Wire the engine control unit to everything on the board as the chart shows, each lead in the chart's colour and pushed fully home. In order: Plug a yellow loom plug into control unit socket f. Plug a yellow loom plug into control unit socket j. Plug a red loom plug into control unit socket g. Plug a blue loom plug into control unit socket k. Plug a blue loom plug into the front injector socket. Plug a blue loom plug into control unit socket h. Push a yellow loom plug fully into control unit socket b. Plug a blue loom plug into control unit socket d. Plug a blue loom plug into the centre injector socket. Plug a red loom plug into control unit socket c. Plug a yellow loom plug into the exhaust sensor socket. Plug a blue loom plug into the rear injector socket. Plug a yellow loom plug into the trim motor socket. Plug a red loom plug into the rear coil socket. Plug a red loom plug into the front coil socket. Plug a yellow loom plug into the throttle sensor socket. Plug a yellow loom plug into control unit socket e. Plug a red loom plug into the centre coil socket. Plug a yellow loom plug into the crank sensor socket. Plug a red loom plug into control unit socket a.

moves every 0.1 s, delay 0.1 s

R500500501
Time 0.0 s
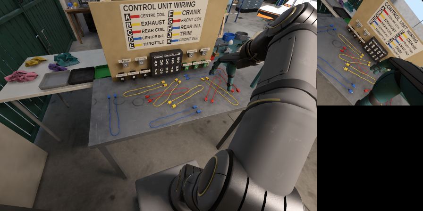C548 R552568341499600500469500595081t513490603i518589604m503589605e525549256 E482547

Rm500499500
Ri498500500m500484499
Ri496500500m500463488
Ri496500500m501453468
Ri497500500m502464463
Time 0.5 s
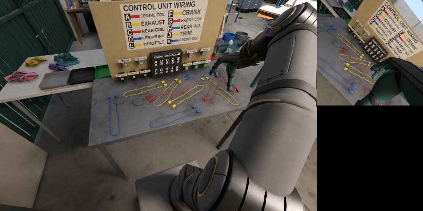C548 R552568341499600500469500595074t513490603i515589604m503563600e525549256 E482547

Rm501483472
hold
Rm500498494
Rm500500496
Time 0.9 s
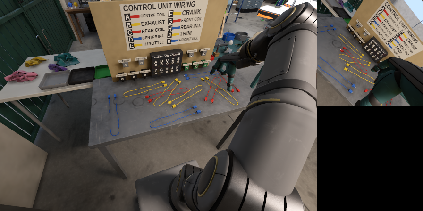C548 R552568341499600500469500595061t513490603i513589604m505536566e525549256 E482547

R500497501
R500490501e500491500
R500481501e500482501
R500474501e500475501
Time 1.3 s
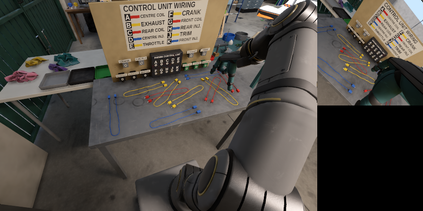C548 R552567341499600500469500595061t513489603i513589604m505537563e525550256 E482547

R500472501e501475501
R500473501e501475501
R500479501e500476499
R500488501e499482498
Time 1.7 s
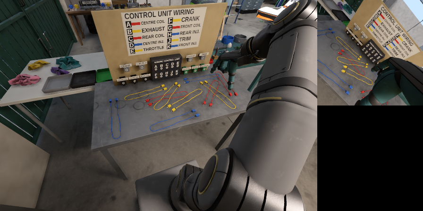C548 R552567341499600500469500595061t513489603i513589604m505537563e525549256 E482547

hold
hold
hold
hold
hold
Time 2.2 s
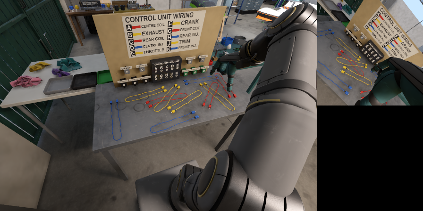C548 R552568341499600500469500595061t513489603i513589604m505537563e525549256 E482547

B502500500
B510500499
B524500498
B538501497
R499501506 B549501497
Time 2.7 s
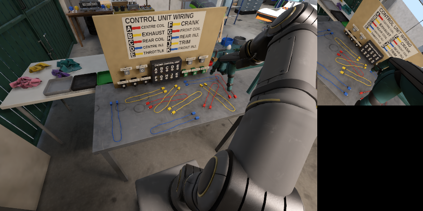C547 R552568342499600500469500595061t513489603i513589604m505537563e524549257 E482547

B557501496
B561500496
B563500495
B561500496
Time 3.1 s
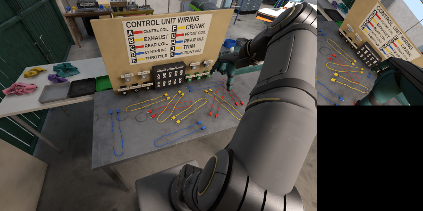C548 R552568342499600500469500595061t513489603i513589604m505537563e525549256 E482547

B555501496
B546501497
B534501497
B520500498
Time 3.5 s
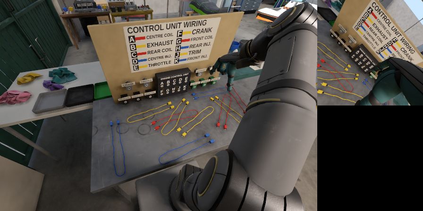C548 R552568341499600499469500595061t513489603i513589604m505537563e525549255 E482547

hold
hold
hold
hold
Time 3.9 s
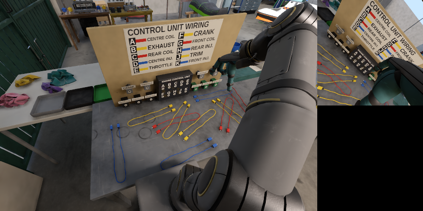C548 R552568341499600500469500595061t513489603i513589604m505537563e525549256 E482547

R500500502
hold
hold
E504501
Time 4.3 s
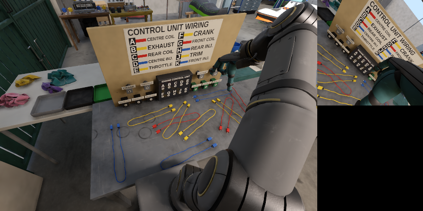C548 R552568341499600500469500595061t513489603i513589604m505537563e525549256 E482547

E520503
E538506
E545507
E533505
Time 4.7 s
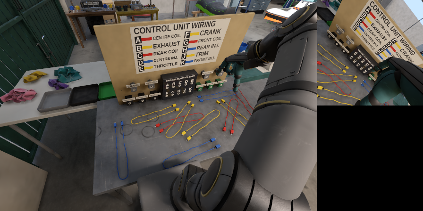C548 R562568336499600500477500597061t513489603i513589604m505537563e527549254 E487548

hold
hold
hold
hold
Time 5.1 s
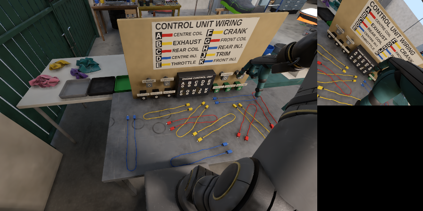C549 R571567330499600500486500599061t513489603i513589604m505537563e529548251 E492549

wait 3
R500501504
R500502509502502500500
R500504517504504500500
R500506525506507501500
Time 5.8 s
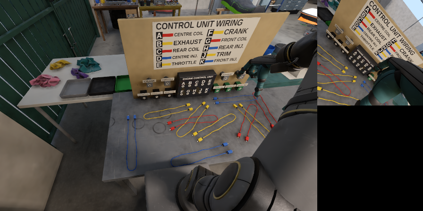C549 R571568333499600502488498599061t513489603i513589604m505537563e529548252 E492549

R499509534507509502500
R498511541510511502500
R496513547512513503500
R494514551515515504500
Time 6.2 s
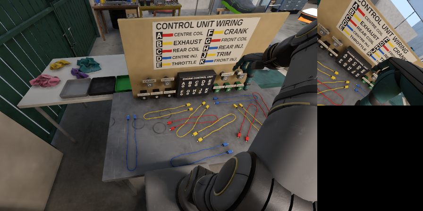C549 R571571345498599511499489599061t513489603i513589604m505537562e530548253 E492549

R492515554517516505500
R491515555519517506500
R488515554521518508500
R486515550522519509500
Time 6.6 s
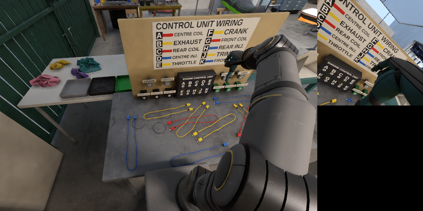C549 R568576365495595532520469593061t513489603i513589604m505537562e530547256 E492549

R484515545524519510500
R482513538525519511500
R481512531527518512500
R481511523528517512500e503499510
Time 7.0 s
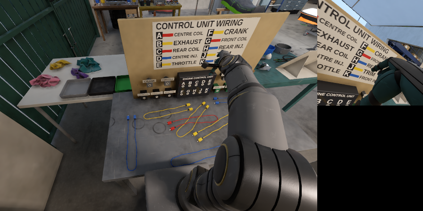C549 R561581383495577563549447569061t513489603i513589604m505537562e531547260 E492549

R480512515528516513500
R482514508527516516500
R486521502525518521500
R495535497521523526500
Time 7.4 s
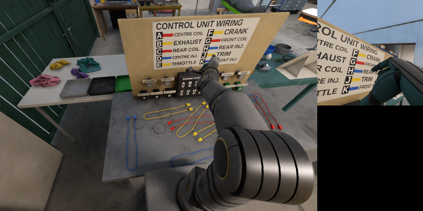C549 R555585388497554584569440541061t513489603i513589604m505537562e532547264 E492549

R505551493514527530500
R511562490506529531500
R512566487500528529500e510507538
R510563485496525526500e510508533
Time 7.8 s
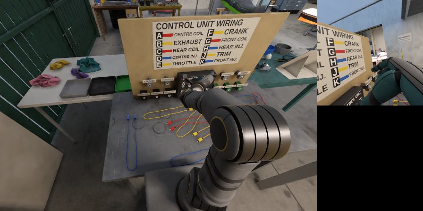C549 R556603385509541591594467505061t513489603i513589604m505537562e534548276 E492549

R507557483493522522500e510508528
R502548484493519519500e508508523
R500539485493516515500
R499530488494512511500
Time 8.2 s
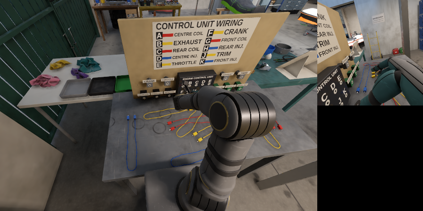C549 R559623378521551584598493480061t513489603i513589604m505537562e538550287 E492549

R499519491496507507500
R500510495498504503500
hold
hold
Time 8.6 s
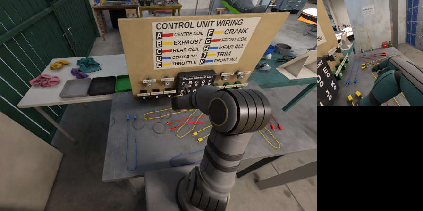C549 R558630375524556579596500471061t513489603i513589604m505537562e539552290 E492549

R500500501
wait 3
R497506502500504501500t500503501i500497501
R493512504500508501500t500509501i500492501
R488520507500514500500t500511501i500489501
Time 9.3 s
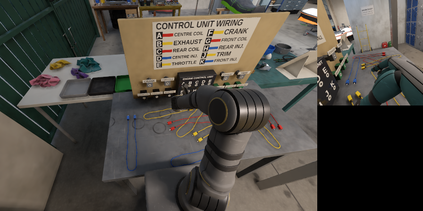C549 R558632376526556578595501468059t513491604i513587604m505537562e539554294 E492549

R486526510500518500500t500512500i500487500
R483531511500521500500t500511500i500488500
R483532512500522500500t500512500i500487500
R482532511500522500500t500514500i500488500
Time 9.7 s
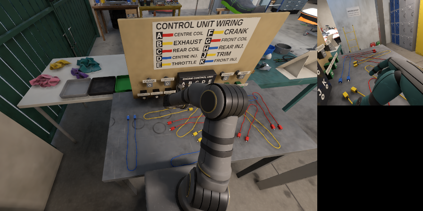C549 R553641378543557570585501447036t513505605i513571605m505537562e538565311 E492549

R483531511500521500500t500511499i500490499m501500499
R483531511500521500500t500499500i500499500m501500500
R484531512500521500500t500501500i500499500
R485535512500520500500t500507499i500492499
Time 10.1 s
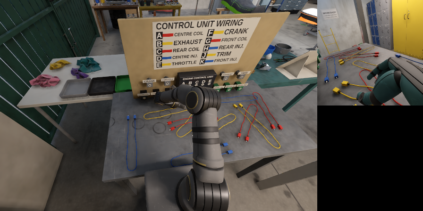C549 R547653382561557555567500426023t513514604i513562605m506537562e532583323 E492549

R489538511500518500500t502524494i503477493m500500498
R495535509500512500500t500502500i500501500m499500500
R501527506i499508502
R503515503m500500501
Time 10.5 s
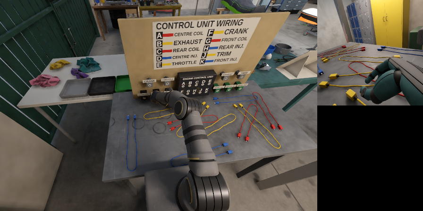C549 R544665385571557542551500414001t514528602i515548602m505537561e527599328 E492549

hold
hold
Rt500499500
hold
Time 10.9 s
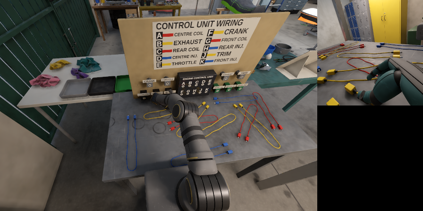C549 R544669386571557542550500414018t513518604i513561605m505537562e526603329 E492549

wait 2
R508502504500501500500t500501500i500499500
R516505509500503500500t500505499i500495499
R523509513500503500500t500502500i500498500
R524512514500503500500t500503500i500497500
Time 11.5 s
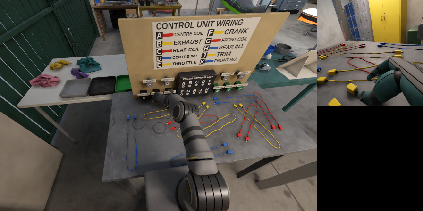C549 R548670388572557540549500413015t513520604i513558605m505537562e527607330 E492549

R520513511t501508499i501492499m500500498
R514512507t500499500i500499500m499500500
R507507503t500505499i500494499m500500499
Rt499497501i499503501m500500501
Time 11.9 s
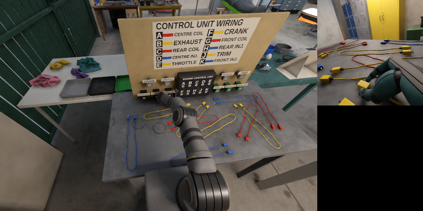C549 R554674391573557538547500412008t513524604i514554605m505537561e527613330 E492549

hold
Rt499499501i499500501m500500501
Rt499504500i500495500
Ri500494500
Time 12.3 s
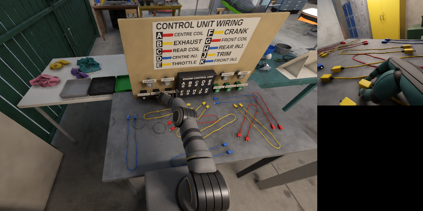C549 R554675391573557539547500412010t513523604i513555606m505536562e527614330 E492549

Rt500505500i501493500
Rt499500500i500497499
Rt500506498i501492497m500500499
Rt501512496i502487495m500500497
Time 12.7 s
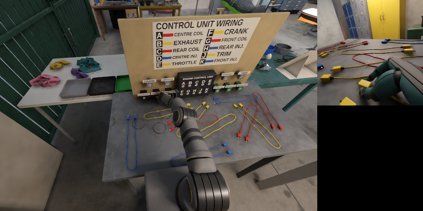C549 R554674391573556539547500412006t513526605i513551606m505537562e527614330 E492549

Rt501514495i503487495
R500498499t500507498i501494498m500500497
R499489497m500500497
R497477494
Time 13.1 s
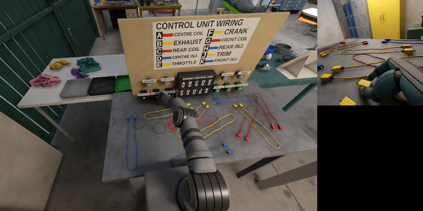C549 R554674391573557539547500412004t513527604i514550605m505537559e528612330 E492549

R493463488m500500497
R488454481500499500500
R483451472500498500500i501492497m500500498
R479454465500498500500t501509498i502491497m500500498
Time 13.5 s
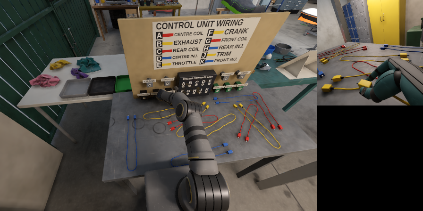C549 R552663387572557539548500412004t513527604i513550605m505537556e530600329 E492549

R475461459500498500500t501510497i502489496m500500498
R473468454500498500500t501512496i502488496
R470479450499497500500t502514496i502487495m500501498
R469488448499497500500t501515495i502485494
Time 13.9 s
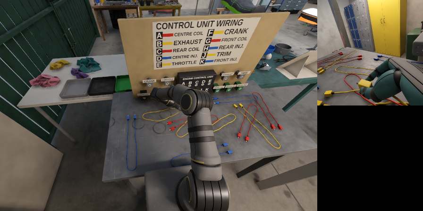C549 R543648373571556543551501414004t513527604i514550605m506537554e531580322 E492549

R468498447499497500500e494481486
R468505447500497500500e492488490
R468512448500497500500t502514495
R468518449499498500500
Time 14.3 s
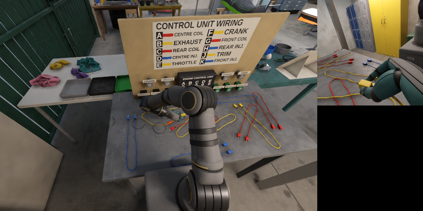C549 R531646354569556546555501417004t513527604i513550605m506538552e529571316 E492549

R469524451499498500500
R471529452499498501500
R472533454500497501500
R474536456500497501500
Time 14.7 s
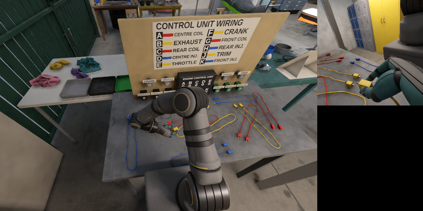C549 R520654336567556549559500419004t513527604i513550605m506538552e522573316 E492549

R477538462
R482539468499498500500
R488534478
R492526486t501511497i502489496e488523506
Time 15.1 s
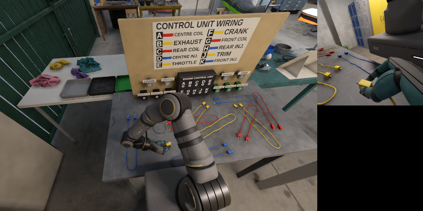C549 R511668322565556551561500421004t513527604i513550605m506538552e512582319 E492549

R497514494t501504499i501496499
R499506498t500499500i500501500
Rt500499500i500501500
Rt499498500i499502500
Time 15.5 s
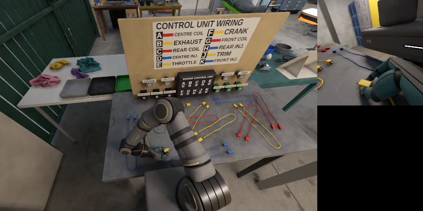C549 R509675318565556551562500421005t514526604i513550605m506538552e508589320 E492549

Rt499498500i499503500
Rt499494500i499508500m500500501
Rt499491500i499512500m500500502
Rt498490500i499513500m500499506
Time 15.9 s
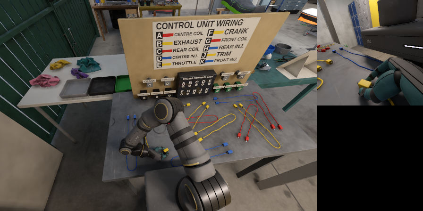C549 R509675318565556551562500421009t514524604i513552605m506538553e508589320 E492549

Rt498491500i499512500m500500505
Rt498493500m500500505
Ri499506500m500500505
Rt499502500i500501500
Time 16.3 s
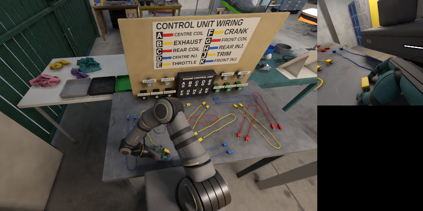C549 R509675318565556551562500421024t514514604i513565605m506537559e508589320 E492549

Rt500511499i501493500m500499501
Rt500517497i501486498m500500497
Rt500518496i501484497m500500497
Rt500514497i501486497m500500497
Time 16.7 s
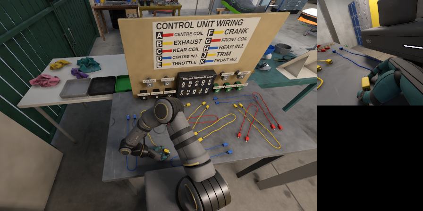C549 R509675318565556551562500421015t514521604i514560605m506537561e508589320 E492549

Rt500511498i501488498m500500497
R501499501t500509498i501491498
R501491501t499505499i500494499m500500497
R502480502t499502500i500498500
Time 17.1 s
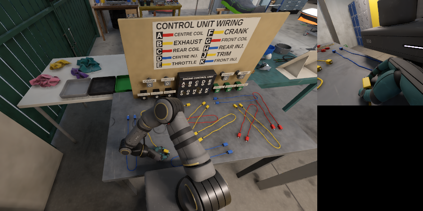C549 R509675318565556551562500421013t514523604i513560605m506537557e508589320 E492549

R506470511500499501500t500501500i500499500
R513466524500497500500t500501500
R520472538500496500500t501500500i500499500m500500502
R524482547500495500500i500499500
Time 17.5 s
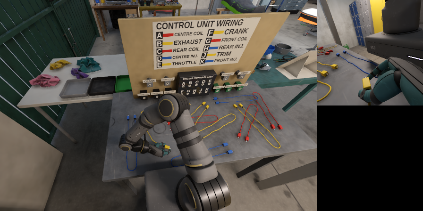C549 R511666322564557552563501422015t513521604i513561605m506537555e513581318 E492549

R526492552500495500500i500501500m500500503
R526497554500495499500t500501500i500499500m500500503
R526499554500494499500
R526499554501494500500t499501500m500500502e516504506
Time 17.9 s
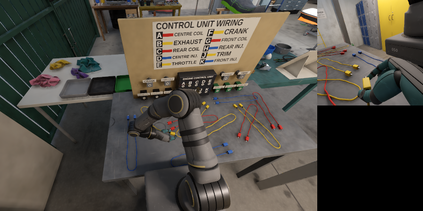C549 R520661342561557556568500426016t513521604i513561605m506537558e521577318 E492549

R527499554501494500500t499496500i500501500m500500504
R527500554501494500500i500501500
R527500555500494500500
R527500555500494500500
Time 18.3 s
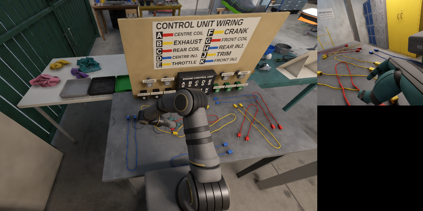C549 R529661360557557559572500431017t513519604i513561605m506537562e525578320 E492549

R526500555500493500500
R526501554501493500500
R524506550501494500500
R522511544501495500500
